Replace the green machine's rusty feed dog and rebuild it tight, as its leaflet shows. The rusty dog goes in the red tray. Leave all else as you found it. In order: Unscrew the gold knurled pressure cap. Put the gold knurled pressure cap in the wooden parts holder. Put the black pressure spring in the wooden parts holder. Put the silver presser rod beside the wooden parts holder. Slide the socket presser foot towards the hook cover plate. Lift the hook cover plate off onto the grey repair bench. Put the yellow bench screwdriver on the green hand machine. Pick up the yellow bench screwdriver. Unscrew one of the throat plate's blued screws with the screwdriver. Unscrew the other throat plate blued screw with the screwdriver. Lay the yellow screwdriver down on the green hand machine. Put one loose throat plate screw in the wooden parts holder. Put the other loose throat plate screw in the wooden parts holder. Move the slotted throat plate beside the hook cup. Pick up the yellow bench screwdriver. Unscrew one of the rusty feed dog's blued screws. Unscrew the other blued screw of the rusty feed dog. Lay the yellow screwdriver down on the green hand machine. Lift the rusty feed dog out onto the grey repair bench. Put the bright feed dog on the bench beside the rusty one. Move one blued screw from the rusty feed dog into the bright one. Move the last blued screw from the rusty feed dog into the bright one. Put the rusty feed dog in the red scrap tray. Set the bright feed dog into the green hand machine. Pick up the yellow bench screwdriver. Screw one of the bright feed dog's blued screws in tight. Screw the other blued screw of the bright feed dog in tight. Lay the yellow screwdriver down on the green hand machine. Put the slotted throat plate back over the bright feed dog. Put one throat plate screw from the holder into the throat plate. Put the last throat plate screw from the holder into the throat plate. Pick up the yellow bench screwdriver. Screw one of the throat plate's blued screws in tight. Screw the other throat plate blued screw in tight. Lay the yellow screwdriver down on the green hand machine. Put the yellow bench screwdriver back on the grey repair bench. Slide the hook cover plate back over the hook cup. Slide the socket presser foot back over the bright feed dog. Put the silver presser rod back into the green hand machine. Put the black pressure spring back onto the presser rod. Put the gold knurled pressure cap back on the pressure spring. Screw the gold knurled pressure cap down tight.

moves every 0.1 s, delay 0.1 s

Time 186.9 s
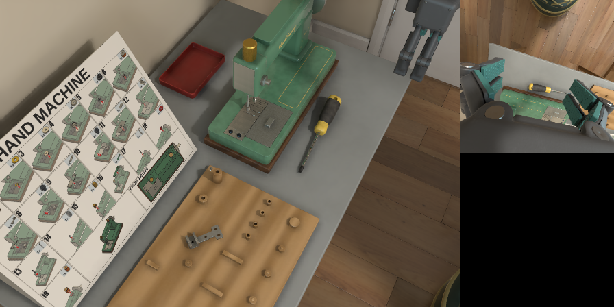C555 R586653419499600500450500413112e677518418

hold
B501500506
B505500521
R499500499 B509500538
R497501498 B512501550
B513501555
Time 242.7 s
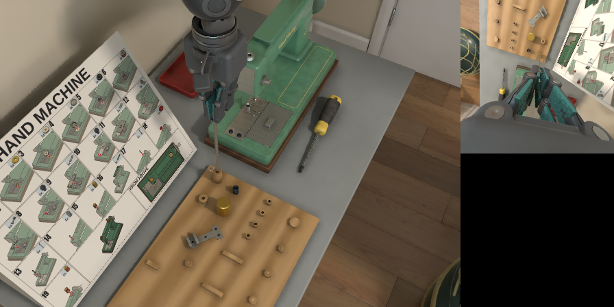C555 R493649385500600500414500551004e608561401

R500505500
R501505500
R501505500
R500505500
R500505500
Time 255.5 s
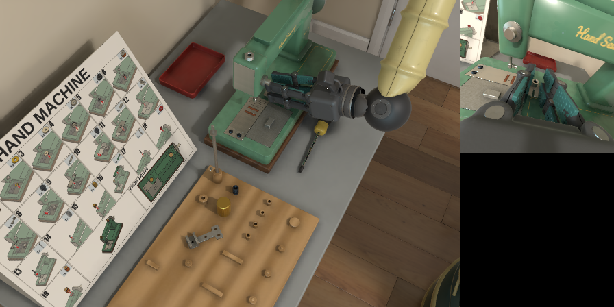C555 R523684430417527548550500586019e617579466

R494504510e501503504
R498505503500500500515
R500504500500500500513
hold
hold
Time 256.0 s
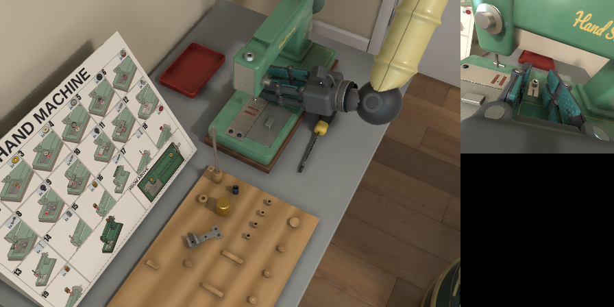C555 R521686433417527549550500586032e617580467

hold
hold
R508497495
R515493490500500500505
R520489483499500498500
R520488476498501496510
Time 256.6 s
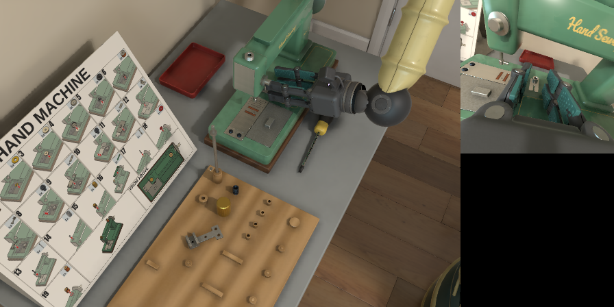C555 R527683428417528548550500586032e618578467

R512490467497501494500e498486485
R502494462495500492511e495489481
R489499465496500493500
R481503474498500496500
R483505482499500498500
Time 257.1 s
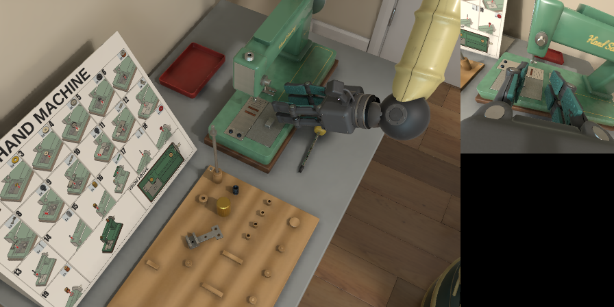C555 R526682411421540547551500586043e615575458

R489502488499500499500
R495500494
hold
hold
hold
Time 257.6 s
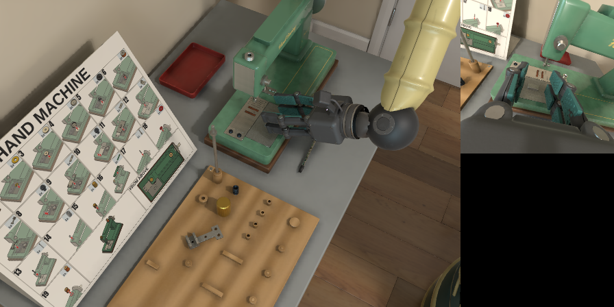C555 R522682408422541547551500586043e613576455

R495503502500500500496
R491507505500500500493
R490508506
R493506504
R496502502
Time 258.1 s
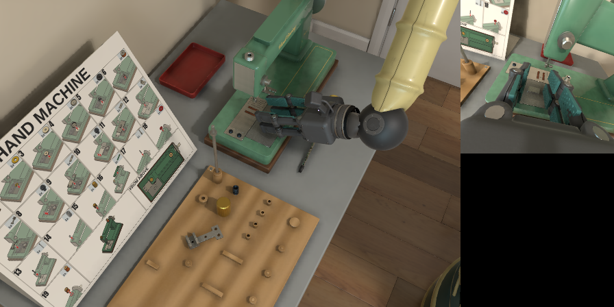C555 R519685410422541547551500586036e611579456

R499501501
hold
R501500500500500500479
hold
hold
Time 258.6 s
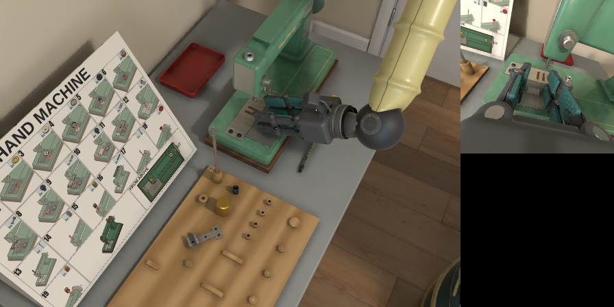C555 R518685411422541547551500586023e611579456

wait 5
R500498500
R500495500
R500493499
R502492500
R511493502
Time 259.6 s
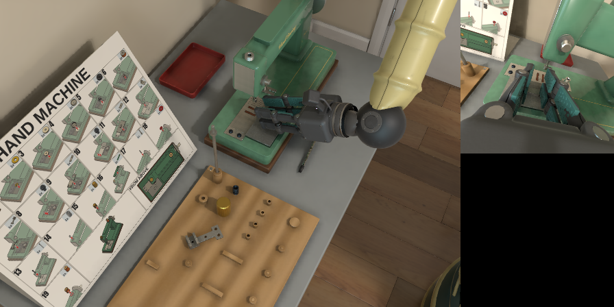C555 R518684410422541547551500586023e612577456

R520495506e509490508
R525497519e515489517
R526498533e522491528
R526498542e527492535
R527499545e529493536
